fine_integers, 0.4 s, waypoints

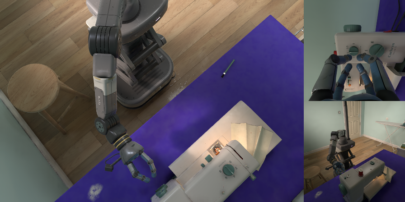R 592 -354 952, 100 -3 0, 2 71 -71, 21, tips 0 -17 123, 17 0 123, 0 17 123, -17 0 123. Camera 565 -313 1787, -18 15 -97, 66 75 -1
59229,-35437,95235,-5943,14966,-6376,2051,0,-1712,12289,1688,0,12320,0,1679,12320,-1682,0,12322

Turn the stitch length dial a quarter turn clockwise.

63820,-35941,95583,-5983,14886,-6020,2089,0,-1720,12289,1722,0,12334,0,1713,12334,-1716,0,12335
